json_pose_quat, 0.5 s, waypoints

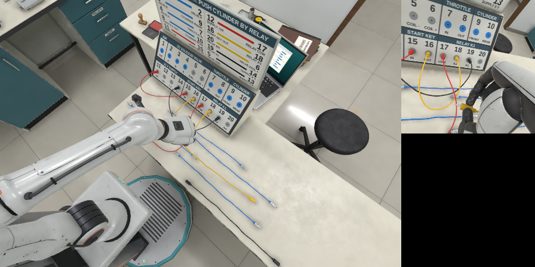R 499 1 179, -13 24 -96, 86 -46 -23, 0, tips 24 53 154, 26 81 156, 9 64 89, -14 61 80, -32 59 72. Base. Camera 382 -278 892, 24 26 -93, 64 -76 -5
{"arm": {"position": [0.499, 0.001, 0.179], "rotation": [0.137, -0.854, -0.501, -0.002], "gripper": 0.000, "thumb": [0.024, 0.053, 0.154], "index": [0.026, 0.081, 0.156], "middle": [0.009, 0.064, 0.089], "ring": [-0.014, 0.061, 0.080], "little": [-0.032, 0.059, 0.072]}, "base": [0.000, 0.000, 0.000]}

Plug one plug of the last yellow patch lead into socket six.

{"arm": {"position": [0.525, 0.079, 0.243], "rotation": [0.026, -0.926, -0.377, 0.020], "thumb": [0.026, 0.067, 0.147], "index": [0.028, 0.068, 0.149], "middle": [0.009, 0.064, 0.088], "ring": [-0.014, 0.062, 0.080], "little": [-0.031, 0.059, 0.072]}}
